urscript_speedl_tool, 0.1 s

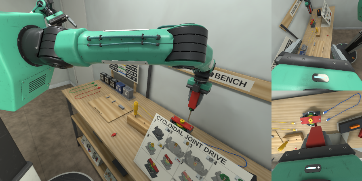R 344 419 638, 0 100 0, 72 0 -69, 42. L -436 118 961, 74 57 -37, -63 37 -68, 110. Base. Camera 721, 2 50 87, 100 -4 0

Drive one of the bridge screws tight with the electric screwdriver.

speedl(in_tool([0.029, 0.048, 0.047, 0.00, 0.00, 0.00]), a=5) # right
rq_move(181) # right
speedl(in_tool([0.000, 0.000, 0.000, 0.00, 0.00, 0.00]), a=5) # left
rq_move(0) # left
set_base([0.000, 0.000, 0.00])
